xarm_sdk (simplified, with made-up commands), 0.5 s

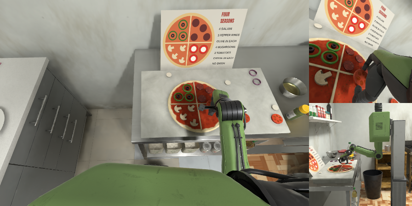R 452 -238 994, 7 -1 -100, 96 -26 7, 29, tips 16 17 109, 16 77 109, 6 45 64, -10 42 57. Camera 114 4 1623, 47 3 -88, 7 -100 0
arm.set_servo_cartesian([452.4, -237.7, 994.1, 175.9, -0.4, 75.0])
arm.set_gripper_position(255)
arm.move_thumb(15.6, 16.9, 108.8)
arm.move_index(15.8, 76.7, 109.4)
arm.move_middle(6.3, 44.7, 64.4)
arm.move_ring(-9.8, 42.3, 56.9)

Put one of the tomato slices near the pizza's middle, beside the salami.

arm.set_servo_cartesian([440.6, -217.6, 975.6, 175.1, -0.2, 79.6])
arm.set_gripper_position(234)
arm.move_thumb(14.6, 18.9, 107.8)
arm.move_index(15.7, 74.9, 108.9)
arm.move_middle(6.3, 44.7, 64.3)
arm.move_ring(-9.8, 41.5, 57.6)
